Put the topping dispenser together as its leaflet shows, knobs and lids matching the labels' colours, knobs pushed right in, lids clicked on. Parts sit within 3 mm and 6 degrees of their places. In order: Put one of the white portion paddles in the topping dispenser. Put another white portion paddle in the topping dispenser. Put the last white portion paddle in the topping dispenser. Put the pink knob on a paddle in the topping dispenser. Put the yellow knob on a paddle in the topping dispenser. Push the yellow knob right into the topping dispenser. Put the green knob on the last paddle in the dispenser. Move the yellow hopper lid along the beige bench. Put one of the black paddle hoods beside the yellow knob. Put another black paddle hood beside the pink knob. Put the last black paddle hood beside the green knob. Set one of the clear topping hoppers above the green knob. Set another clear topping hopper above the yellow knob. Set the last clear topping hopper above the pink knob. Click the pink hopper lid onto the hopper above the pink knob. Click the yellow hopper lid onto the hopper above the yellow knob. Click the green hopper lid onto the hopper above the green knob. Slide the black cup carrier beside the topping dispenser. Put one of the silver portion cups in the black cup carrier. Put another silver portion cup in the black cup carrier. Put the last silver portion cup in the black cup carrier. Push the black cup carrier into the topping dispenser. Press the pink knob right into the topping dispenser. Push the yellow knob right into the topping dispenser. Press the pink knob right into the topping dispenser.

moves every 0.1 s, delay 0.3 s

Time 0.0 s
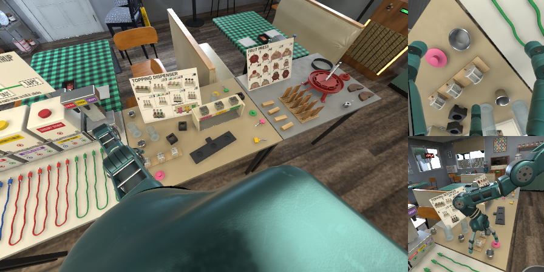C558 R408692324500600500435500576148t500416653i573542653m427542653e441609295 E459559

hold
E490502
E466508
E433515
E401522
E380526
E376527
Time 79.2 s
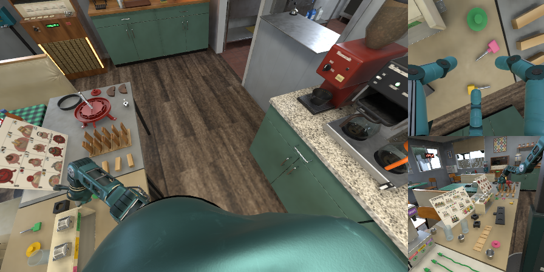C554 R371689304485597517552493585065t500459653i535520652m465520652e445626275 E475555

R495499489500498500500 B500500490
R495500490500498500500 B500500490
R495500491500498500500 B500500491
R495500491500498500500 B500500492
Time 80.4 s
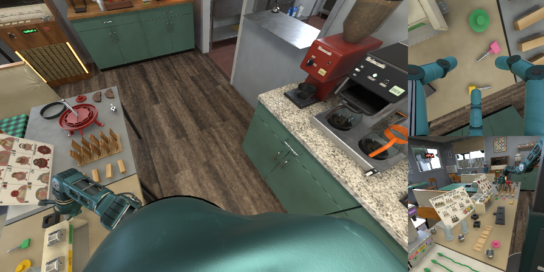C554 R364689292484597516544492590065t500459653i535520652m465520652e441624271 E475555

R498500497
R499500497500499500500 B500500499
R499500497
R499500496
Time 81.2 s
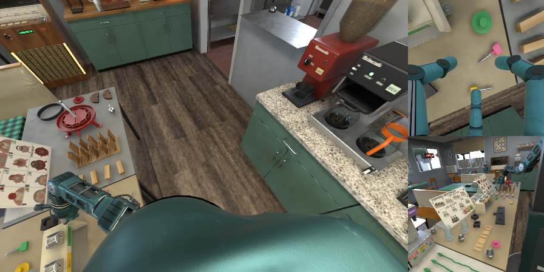C554 R363689288484597516542492591065t500459653i535520652m465520652e440624269 E475555

R502500500 B502500505
R503500502500501500500 B502500506
R503500502 B503500507
R504500502500501500500 B503500508
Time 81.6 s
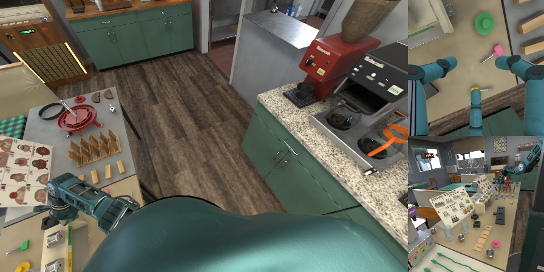C554 R363689288484597516541492591065t500459653i535520652m465520652e440624269 E475555

R504500503500502500500 B503500509
R504500504 B504500510
R505500504500502500500 B505500510
R506500505 B505500511
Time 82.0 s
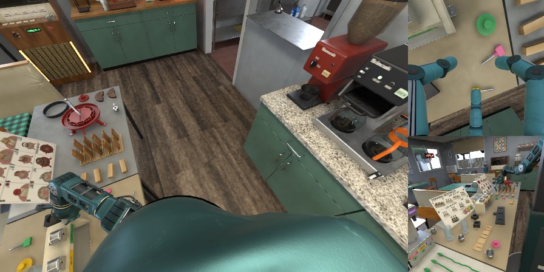C554 R365689289484597516543492590065t500459653i535520652m465520652e442625269 E475555

R507500506500502500500 B505500512
R507500505500502500500 B505500513
R508500505500502500500 B505500514
R509500506500503500500 B506500515
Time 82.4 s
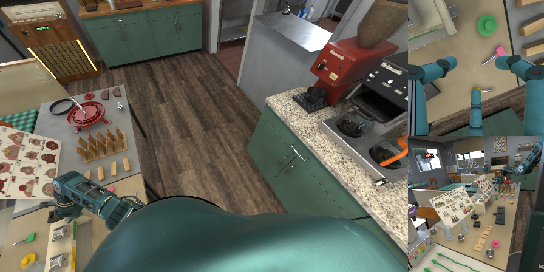C554 R367689290484597516545492589065t500459653i535520652m465520652e444627269 E475555

R509500507500503500500 B507500516
R509500507500503500500 B507500516
R510500508500503500500 B507500517
R510500508500503500500 B507500517
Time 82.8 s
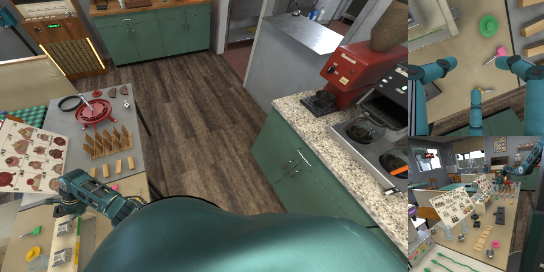C554 R370689293485597517548493587065t500459653i535520652m465520652e447629270 E475555

R511500507500503500500 B507500518
R512500508500503500500 B508500519
R512500508500504500500 B508500520
R513501508500504500500 B509500521
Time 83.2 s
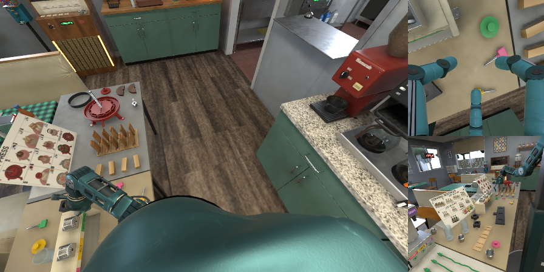C554 R375689296485597517552493585065t500459653i535520652m465520652e451631270 E475555

R513500509500504500500 B509500521
R514500509500504499500 B509500522
R514500509500504499500 B509500522
R515500509500504500500 B509500522
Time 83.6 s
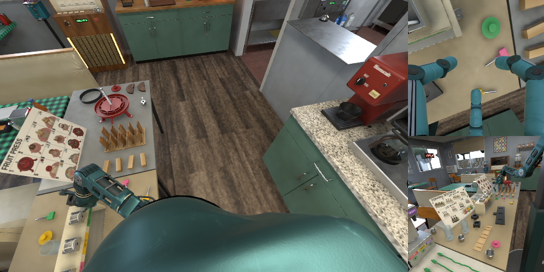C554 R380689300486597518557493582065t500459653i535520652m465520652e455634270 E475555

R516500509500504500500 B509500523
R516500509500504500500 B510500524
R516500508500504500500 B510500524
R516500509500505500500 B510500524
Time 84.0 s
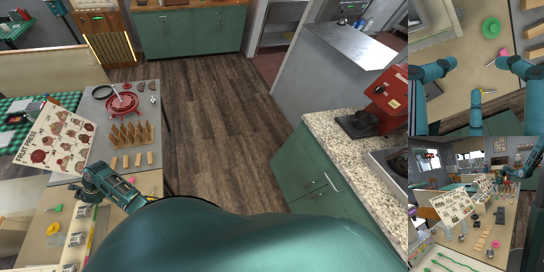C554 R387689304488597518562493578065t500459653i535520652m465520652e459636270 E475555

R517500509500505500500 B510500524
R518500509500505499500 B510500525
R518500508500505499500 B510500525
R518500508501505500500 B510500525
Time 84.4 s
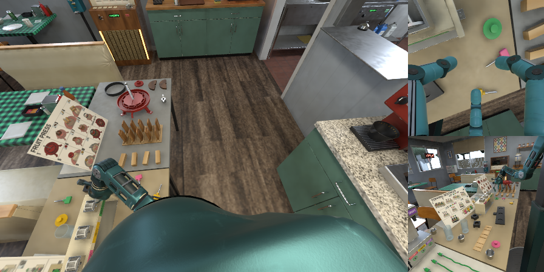C554 R395689308489597519567493574065t500459653i535520652m465520652e465639269 E475555

R518500508501505500500 B511500525
R519501508500505500500 B511500526
R519500507500504500500 B511500526
R519500507500504500500 B510500526
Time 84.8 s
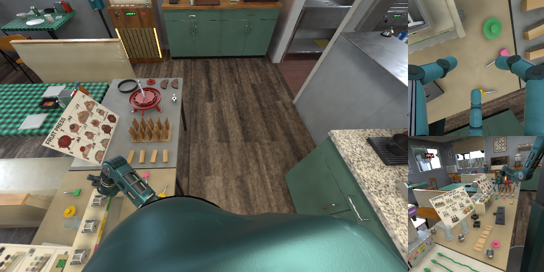C554 R402689311490597521572493569065t500459653i535520652m465520652e469640268 E475555

R519500507500505500500 B510500526
R520500506500506499500 B511500526
R520500506500505499500 B511500525
R520501506500505500500 B510500525
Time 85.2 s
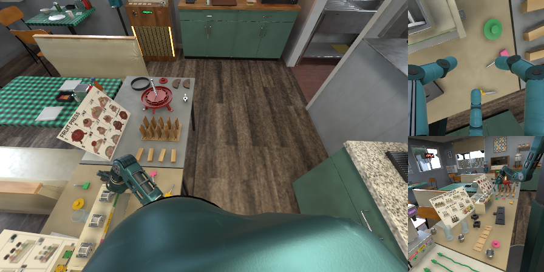C554 R411689315491597521577493563065t500459653i535520652m465520652e475643266 E475555

R520501506500505500500 B510500525
R520500505500505500500 B511500525
R520500504500505500500 B511500525
R520500504500505499500 B510500525
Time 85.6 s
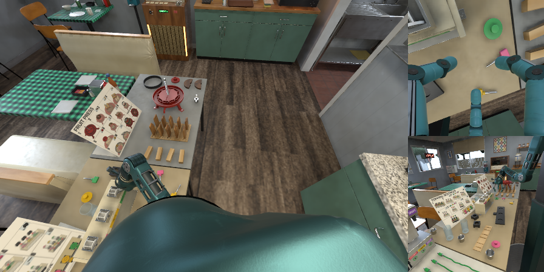C554 R420689317493597522582493557065t500459653i535520652m465520652e479644264 E475555

R520500504500505499500 B510500525
R519499504500505500500 B510500524
R519500503500505500500 B510500524
R519500503500505500500 B509500523
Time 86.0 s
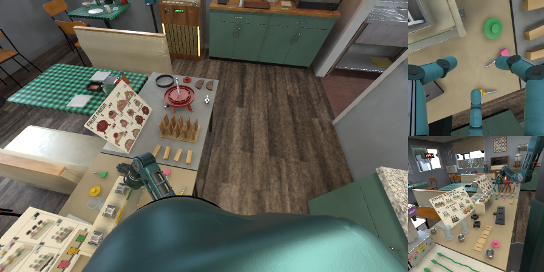C554 R427689319495597522585493552065t500459653i535520652m465520652e483645262 E475555

R519500503500504500500 B509500523
R519500502500504499500 B509500522
R518500502500505499500 B509500522
R518500502500505500500 B509500521
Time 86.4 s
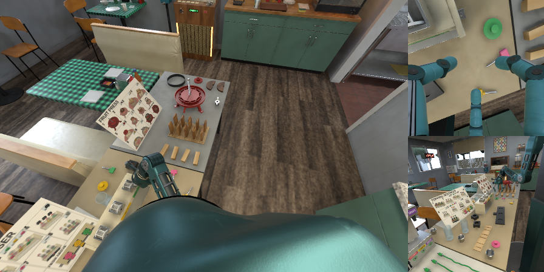C554 R436689320496597522589493545065t500459653i535520652m465520652e486646260 E475555

R518501501500504500500 B509500521
R517500501500504500500 B509500520
R516500501500504500500 B508500520
R516500500500504499500 B508500519
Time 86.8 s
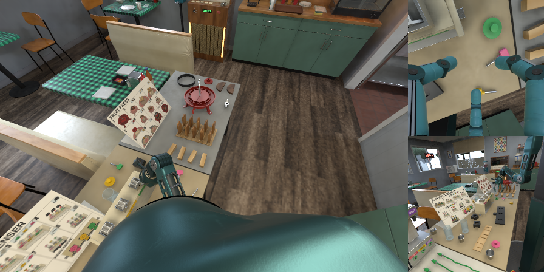C554 R445689321498598522592493539065t500459653i535520652m465520652e489647257 E475555

R516500500500504499500 B508500518
R516500500500504500500 B507500517
R515500500500503500500 B507500517
R514500500501503500500 B507500516
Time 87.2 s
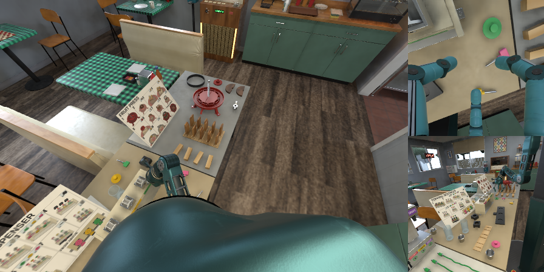C554 R451689322500598522594493534065t500459653i535520652m465520652e491647255 E475555

R513500500500504500500 B506500515
R512500500500504499500 B506500514
R512500499500503499500 B506500513
R512500499500502500500 B505500513
